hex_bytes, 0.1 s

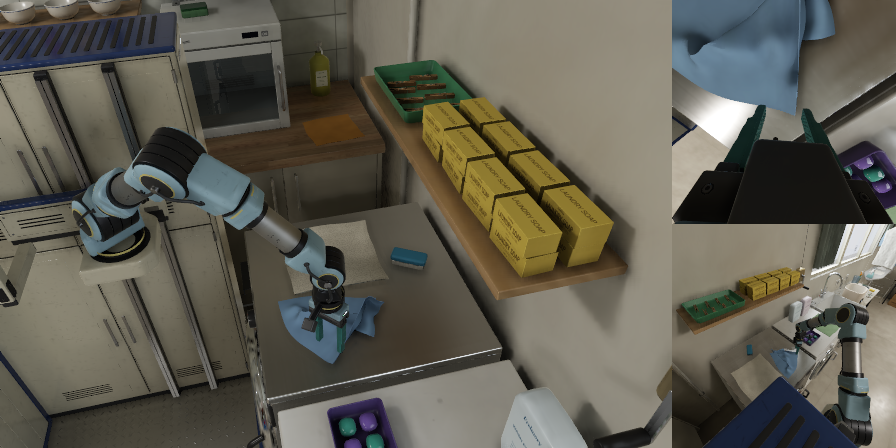R -48 964 729, -2 100 2, 83 3 -55, 48. Camera 1023, -2 64 77, 100 4 0

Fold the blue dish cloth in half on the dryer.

7F580281880180181B66A
